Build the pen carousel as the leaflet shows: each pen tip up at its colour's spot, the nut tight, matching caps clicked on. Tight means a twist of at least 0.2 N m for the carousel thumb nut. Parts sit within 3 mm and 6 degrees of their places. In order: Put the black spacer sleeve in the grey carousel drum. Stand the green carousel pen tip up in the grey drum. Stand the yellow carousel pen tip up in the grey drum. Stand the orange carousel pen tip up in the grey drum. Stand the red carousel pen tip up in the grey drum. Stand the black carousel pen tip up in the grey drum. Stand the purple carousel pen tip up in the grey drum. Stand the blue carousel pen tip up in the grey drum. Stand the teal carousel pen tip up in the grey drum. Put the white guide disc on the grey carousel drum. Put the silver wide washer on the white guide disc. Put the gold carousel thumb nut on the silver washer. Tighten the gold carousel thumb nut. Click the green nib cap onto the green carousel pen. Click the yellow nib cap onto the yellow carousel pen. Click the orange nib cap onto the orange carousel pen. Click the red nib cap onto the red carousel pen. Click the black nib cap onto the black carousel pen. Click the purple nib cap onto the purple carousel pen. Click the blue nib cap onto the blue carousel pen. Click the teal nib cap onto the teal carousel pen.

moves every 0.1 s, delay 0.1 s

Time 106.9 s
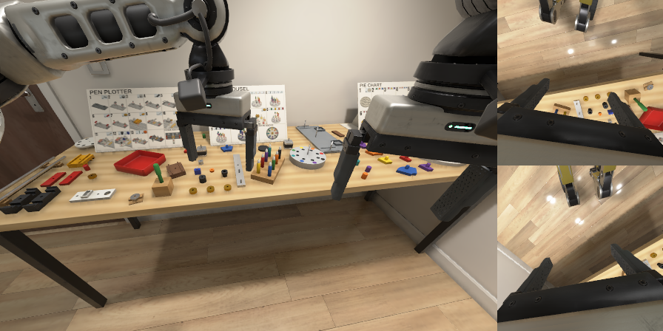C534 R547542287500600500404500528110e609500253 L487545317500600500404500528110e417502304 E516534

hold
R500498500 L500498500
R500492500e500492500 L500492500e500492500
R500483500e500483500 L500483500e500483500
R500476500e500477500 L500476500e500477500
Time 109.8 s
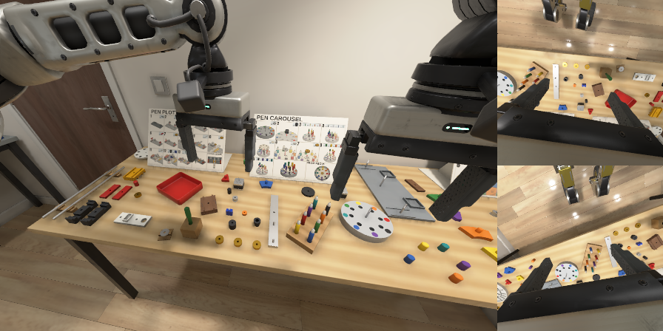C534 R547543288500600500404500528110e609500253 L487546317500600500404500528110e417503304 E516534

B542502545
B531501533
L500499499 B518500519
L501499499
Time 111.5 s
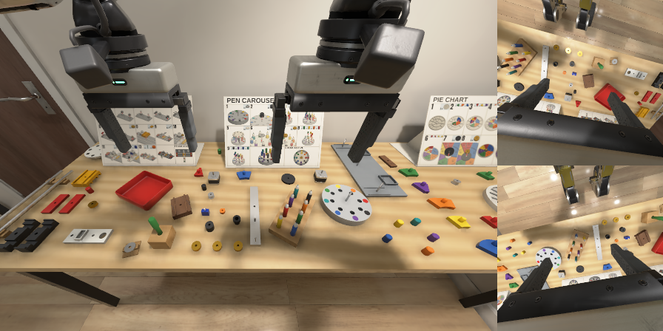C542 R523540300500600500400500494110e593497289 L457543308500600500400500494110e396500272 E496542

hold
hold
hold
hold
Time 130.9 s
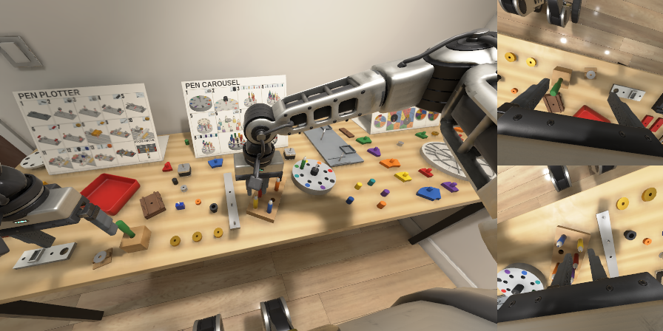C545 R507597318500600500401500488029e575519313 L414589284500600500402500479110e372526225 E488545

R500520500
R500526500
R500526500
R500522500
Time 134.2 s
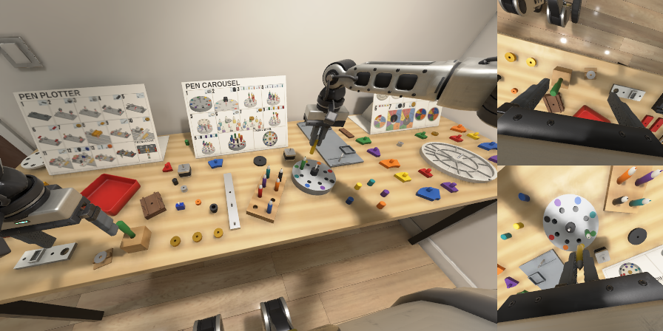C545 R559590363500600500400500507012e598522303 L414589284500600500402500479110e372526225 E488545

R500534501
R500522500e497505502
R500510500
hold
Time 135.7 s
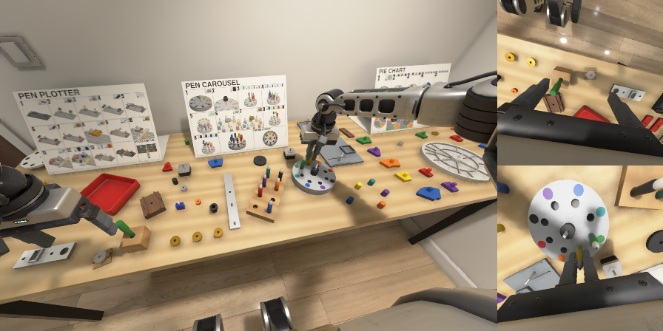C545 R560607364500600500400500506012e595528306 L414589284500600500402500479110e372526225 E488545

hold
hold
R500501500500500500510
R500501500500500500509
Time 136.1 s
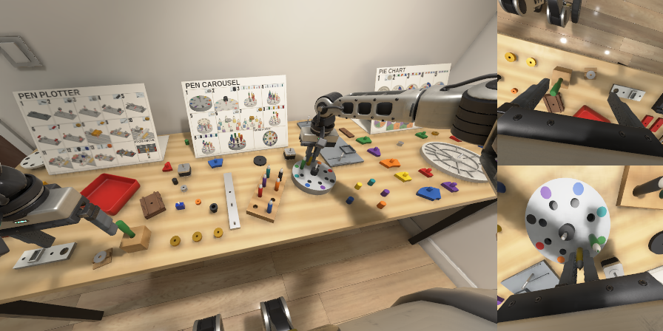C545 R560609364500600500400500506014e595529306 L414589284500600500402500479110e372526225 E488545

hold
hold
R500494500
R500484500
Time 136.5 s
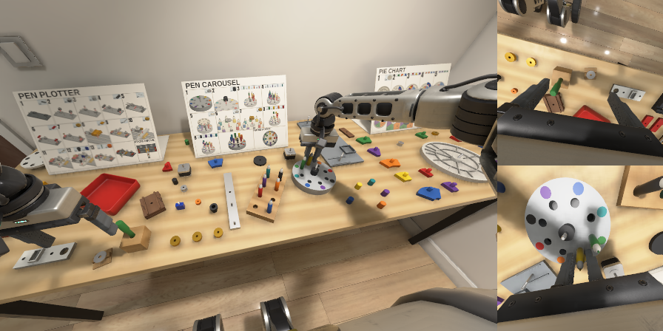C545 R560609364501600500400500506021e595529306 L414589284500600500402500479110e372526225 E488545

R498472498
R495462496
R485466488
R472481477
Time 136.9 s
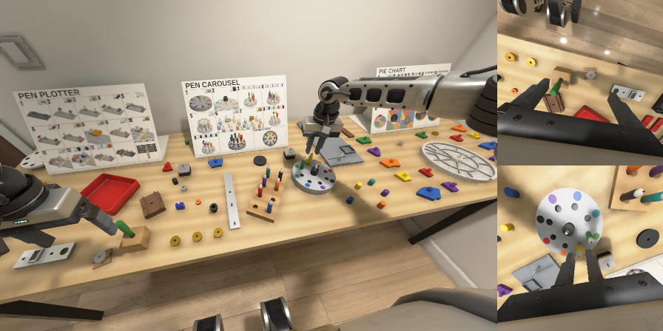C545 R558596363500600501400500506021e597525304 L414589284500600500402500479110e372526225 E488545

R464494469
R461498467e496493502
R460498467499500501508e491492505
R460499467
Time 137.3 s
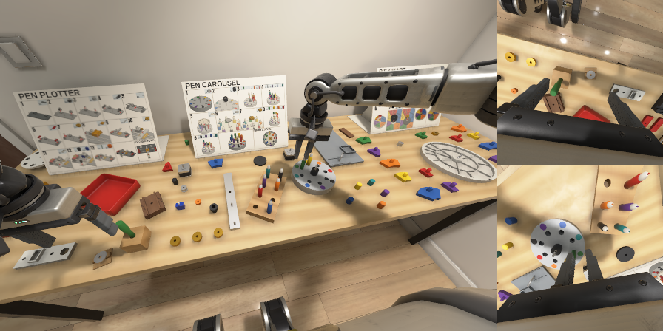C545 R543593350501600501400501506021e597522304 L414589284500600500402500479110e372526225 E488545

R462501468
R466503472500500500500
R475507479
R486511489
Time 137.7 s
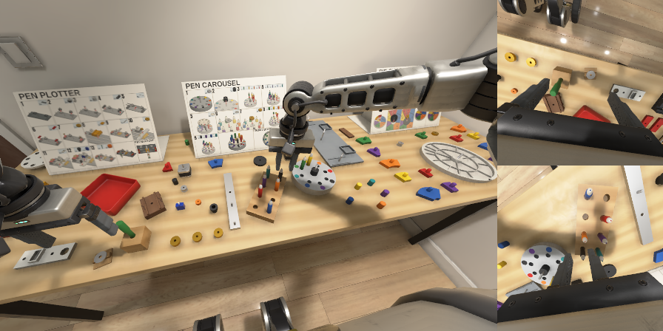C545 R528594337500600500400500506029e591520307 L414589284500600500402500479110e372526225 E488545

R495511496
hold
hold
hold
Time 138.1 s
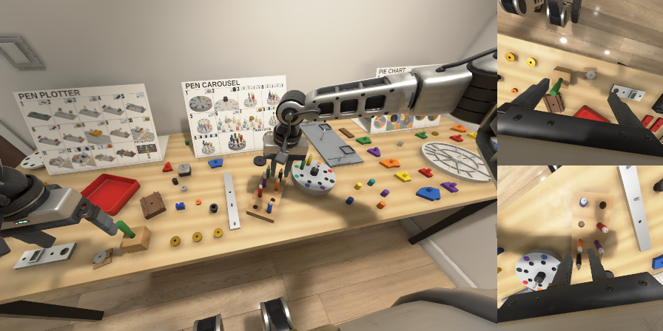C545 R525597335500600500400500506029e589521308 L414589284500600500402500479110e372526225 E488545

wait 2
R500510500
R500520500
R501527499
R501527500
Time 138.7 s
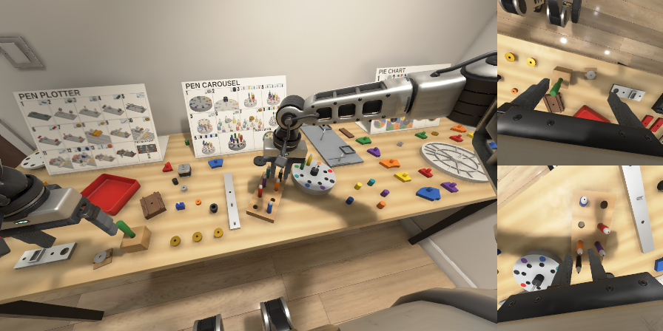C545 R526601335500600500400500507029e589523309 L414589284500600500402500479110e372526225 E488545

R500522500
R499514500e496504502
R500507499e498500501
R500502500
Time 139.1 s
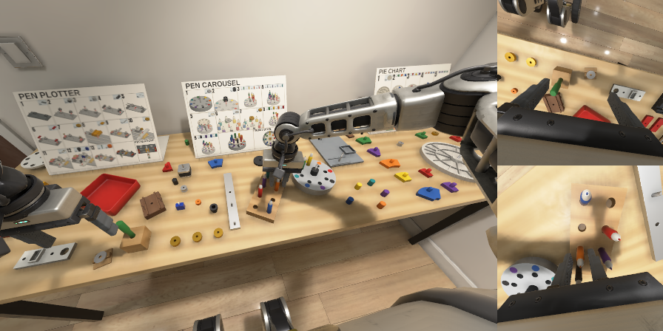C545 R526610335500600500400500506029e587527310 L414589284500600500402500479110e372526225 E488545

hold
R500500500500500500471
hold
hold
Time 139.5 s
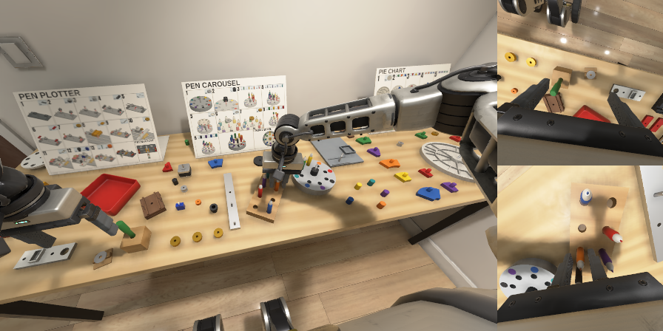C545 R526611335500600500400500507013e587527310 L414589284500600500402500479110e372526225 E488545

hold
R500498500
R500488500
R500475500
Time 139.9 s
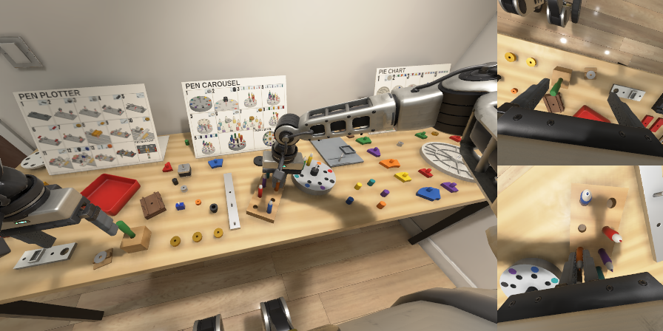C545 R526610335500600500400500507012e587527310 L414589284500600500402500479110e372526225 E488545

R500461500
R501453501
R505451504500503500500
R512456507500507500500e509480491
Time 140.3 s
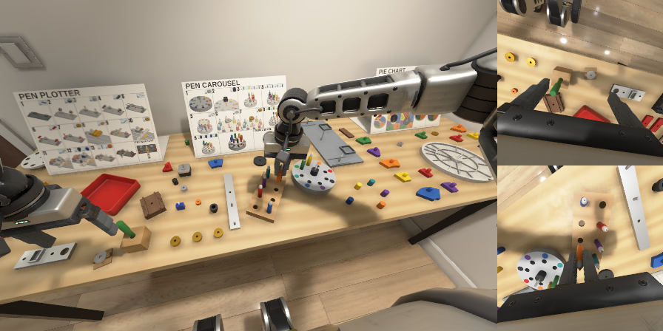C545 R526593336500600500400500507012e590521308 L414589284500600500402500479110e372526225 E488545

R521473513499512500500
R529490518499516500500
R532500521500519500500
R533501521500519499500
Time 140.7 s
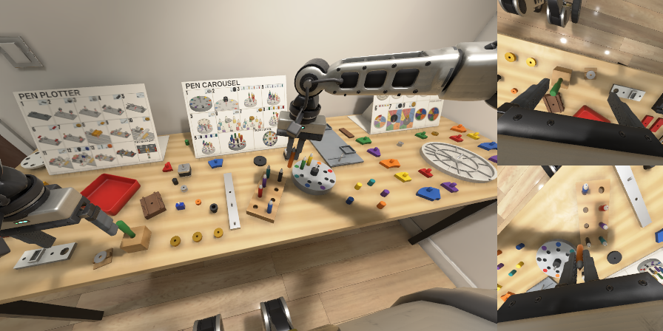C545 R536583342499600500403500526012e595516304 L414589284500600500402500479110e372526225 E488545

R533501520500519499500
R533500520500519500500
R533500520501519500500
R532500520501519500500
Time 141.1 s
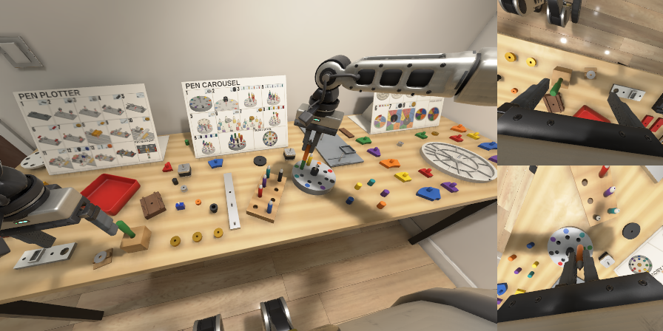C545 R550584350500600499415500552012e600518301 L414589284500600500402500479110e372526225 E488545

R532500520500519499500e504498496
R532502520500519499500
R529510519500517500500
R525522516500515500500
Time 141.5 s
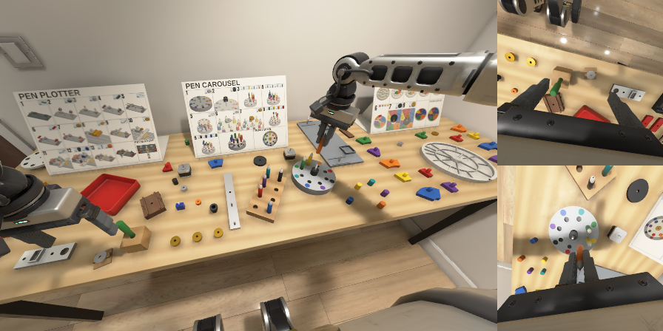C545 R563584359500600500432500574012e602518299 L414589284500600500402500479110e373526225 E488545

R515534510500509500500
R505540504
R500534500
R500522499
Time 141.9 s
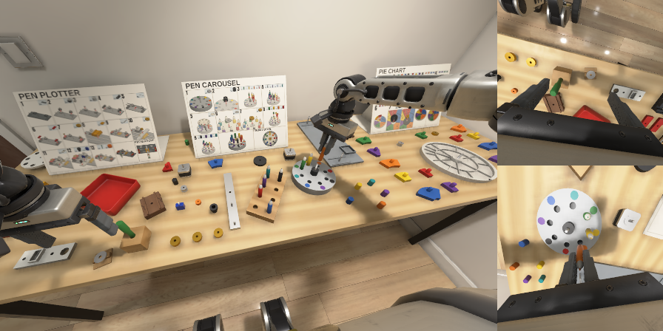C545 R568600362500600499441501581012e601525301 L414589284500600500402500479110e372526225 E488545

R500510500501500500500
R500503500
hold
hold
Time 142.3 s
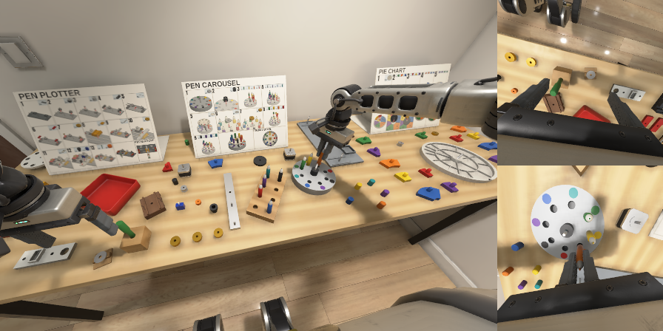C545 R568603362500600500441500581012e601526301 L414589284500600500402500479110e373526225 E488545

hold
R500504500
R500508500
R500510500
R500510500
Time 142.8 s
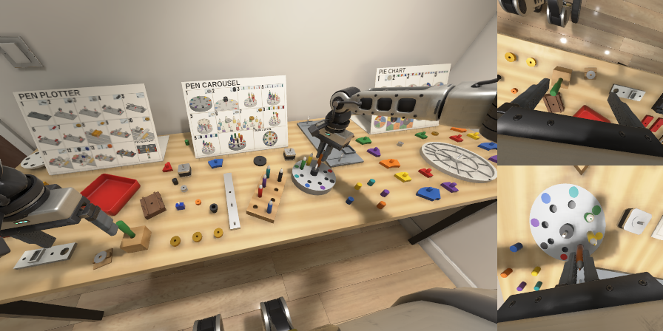C545 R569605362500600500441500581012e601527301 L414589284500600500402500479110e372526225 E488545

R500510500
R500510500
R500506500
hold
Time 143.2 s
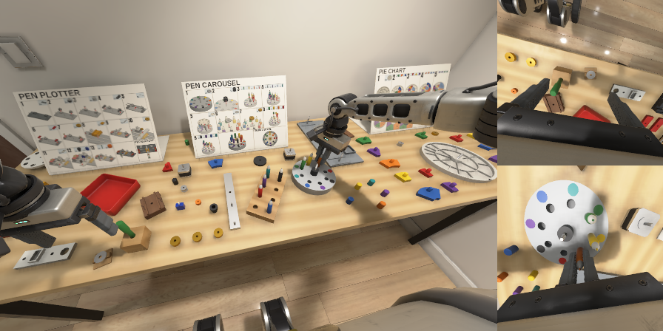C545 R569609362500600500441500581012e600529302 L414589284500600500402500479110e372526225 E488545

hold
R500500500500500500510
R500500500500500500509
hold
hold
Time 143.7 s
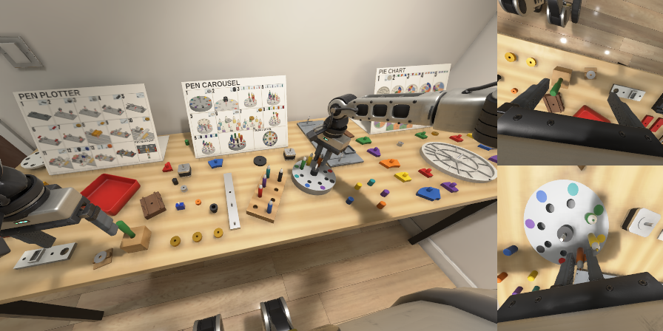C545 R569609362500600500441500580021e600529302 L414589284500600500402500479110e372526225 E488545

R500495500
R500485500
R497472499
R494462497500498500500e503483497
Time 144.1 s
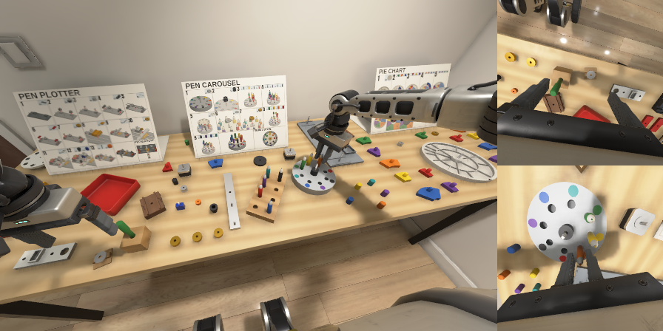C545 R568605362500600500441500580021e601528302 L414589284500600500402500479110e372526225 E488545

R484466491500495500500e501483498
R469481482499492500500e498488500
R459494476499490500500
R455498475500488500500
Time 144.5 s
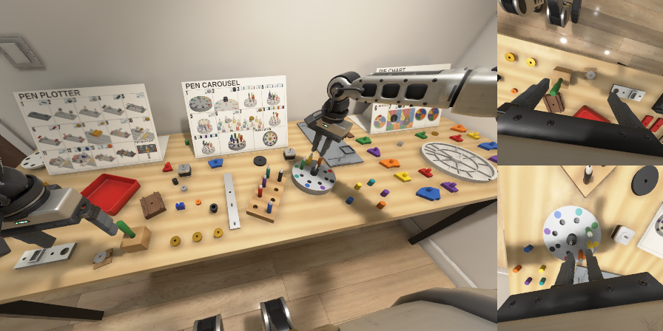C545 R559594357500600500434500575021e602522300 L414589284500600500402500479110e372526225 E488545

R455500474500488500508
R455500474500488500500
R455500474500488500500
R455499474500488500500e479494512
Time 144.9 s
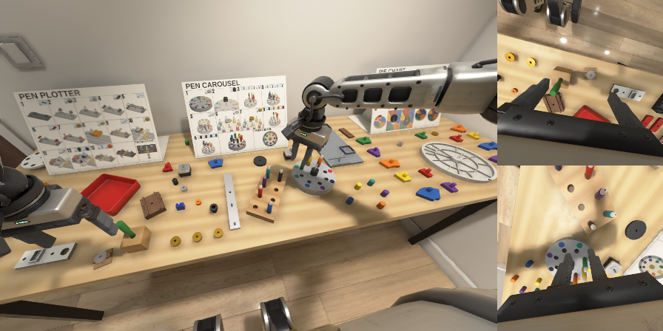C545 R540593346500600500422500562029e597520303 L414589284500600500402500479110e372526225 E488545

R456499474499489500500e475493513
R456499475499489501500e473495513
R457501476500489501500
R462504478500490500500
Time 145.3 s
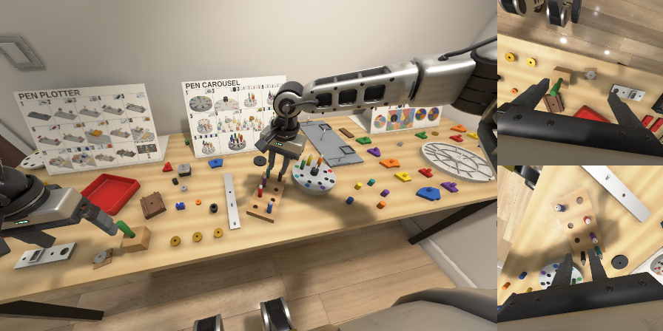C545 R521593335500600500413500548029e587518309 L414589284500600500402500479110e372526225 E488545

R472507483500493500500
R485511491500496501500
R495511497
hold
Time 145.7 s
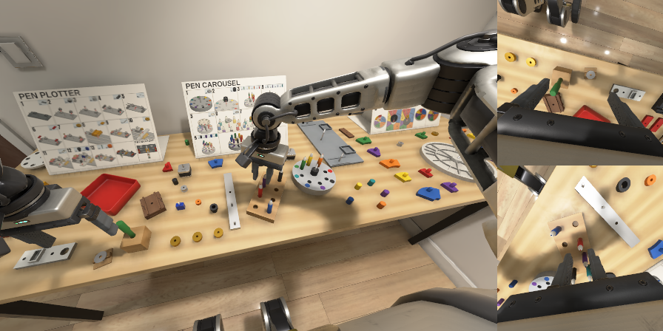C545 R511597329500600500408500540029e578519312 L414589284500600500402500479110e373526225 E488545

hold
hold
R500500500
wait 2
R500510500
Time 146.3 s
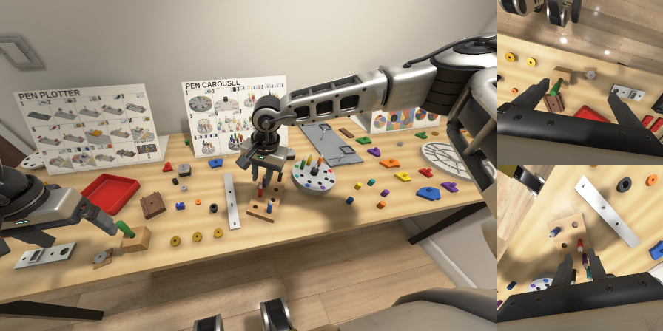C545 R511597329500600500409500540029e578520313 L414589284500600500402500479110e372526225 E488545

R500520500
R500526500
R500526500
R500522500
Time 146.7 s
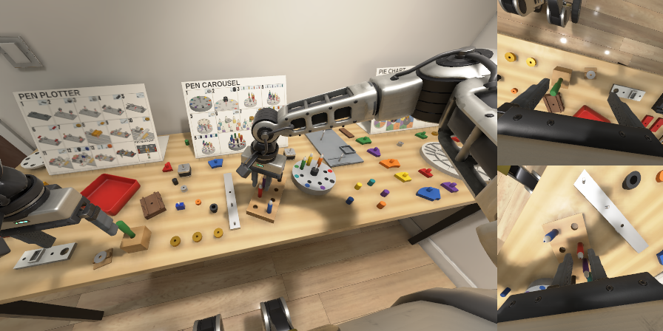C545 R511606329500600500409500540029e577523313 L414589284500600500402500479110e372526225 E488545

R500515500
R500507500
hold
R500500500
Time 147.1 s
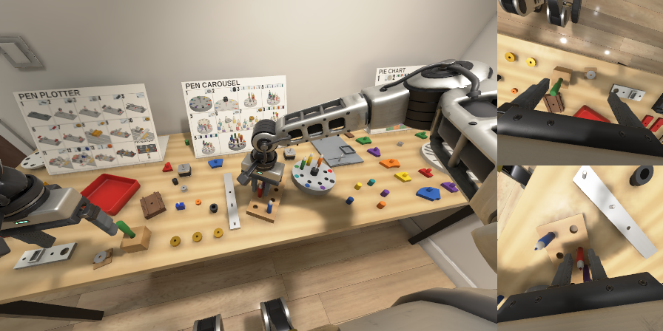C545 R511611329500600500408500540029e576527314 L414589284500600500402500479110e372526225 E488545

R500500500500500500471
hold
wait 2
R500498500
R500488500
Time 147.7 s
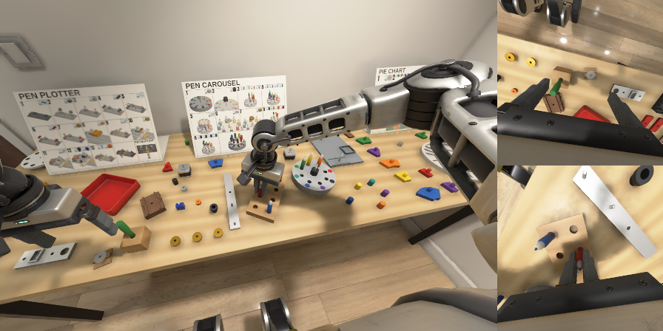C545 R511611329500600500408500540012e576527314 L414589284500600500402500479110e372526225 E488545

R500475500e503485498
R500461500e505476496
R502453501
R514458506499498499500
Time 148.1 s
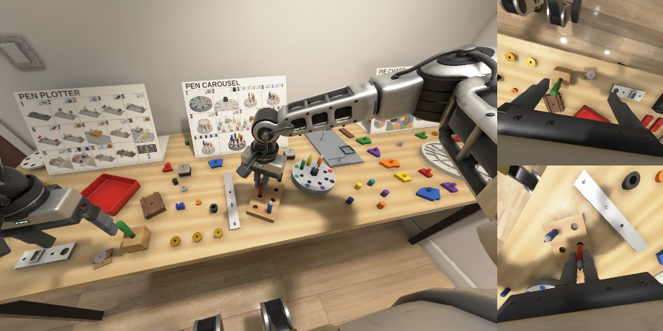C545 R511599329500600501409499540012e578518312 L414589284500600500402500479110e372526225 E488545

R528469511499497499500
R541484517500497500500
R548495520500496500500
R552500521500496500500
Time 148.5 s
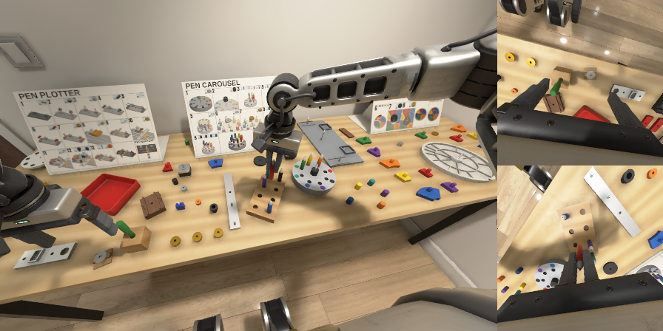C545 R522587333500600500407500537012e587516308 L414589284500600500402500479110e373526225 E488545

R552501521500496500500
R552501521500496499500e526503482
R551500522500496499500e521502484
R550499522500496499500e518503485
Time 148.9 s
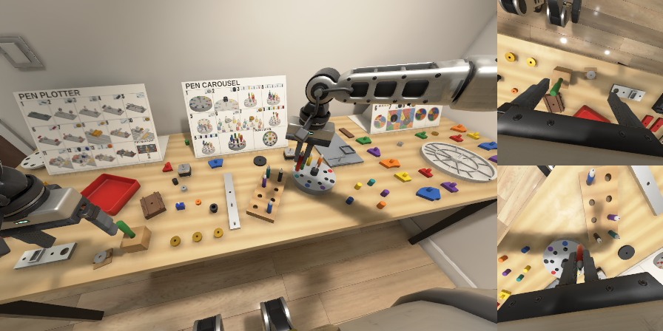C545 R544588342500600500405500531012e601518300 L414589284500600500402500479110e372526225 E488545

R551501521500496500500e516507487
R551503521501496500500e514506488
R547509519501496499500
R530524512
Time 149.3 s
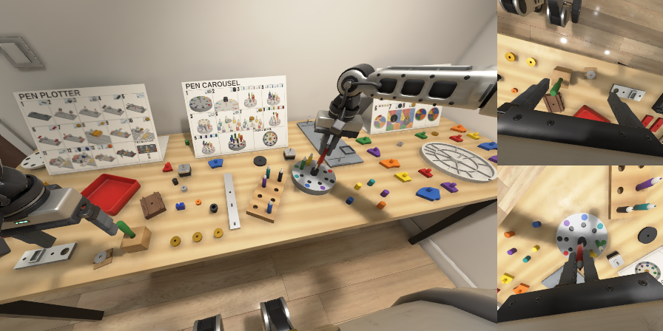C545 R568589352499600500403499525012e609522294 L414590284500600500402500479110e372526225 E488545

R513536506
R503533502
R500522500
R500511500
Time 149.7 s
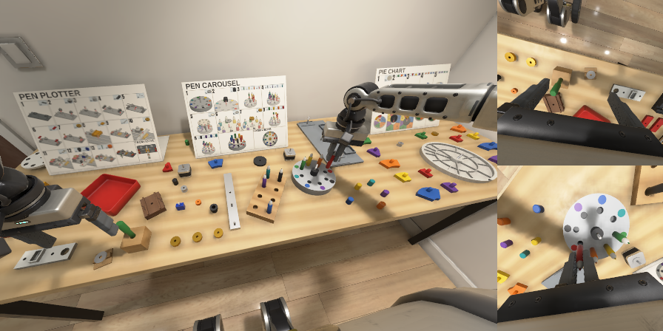C545 R574600355501600500403501524012e608525295 L414590284500600500402500479110e372526225 E488545

R500504500
hold
hold
hold
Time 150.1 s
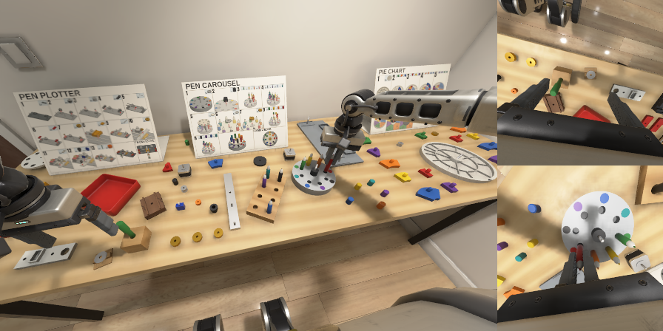C545 R574603355500600500403500524012e608526295 L414590284500600500402500479110e372526225 E488545

hold
R499503500
R499507500
R500510500
R500510500
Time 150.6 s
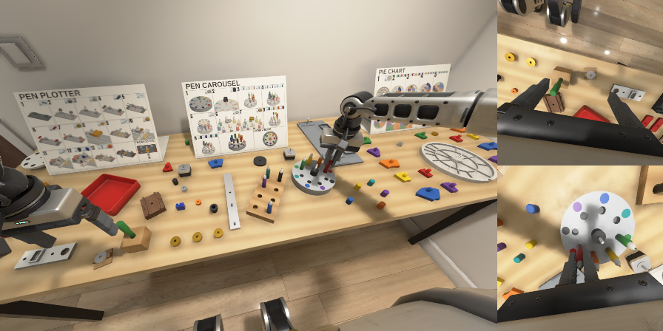C545 R573605355501600500403501524012e608527296 L414590284500600500402500479110e372526225 E488545

R500511499
R500510500
R500506500
hold
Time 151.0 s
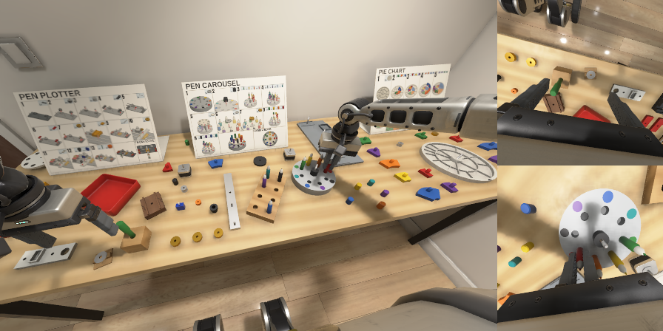C545 R573609355500600500403500524012e607528296 L414590284500600500402500479110e372526225 E488545

hold
R500500500500500500510
R500500500500500500509
hold
hold
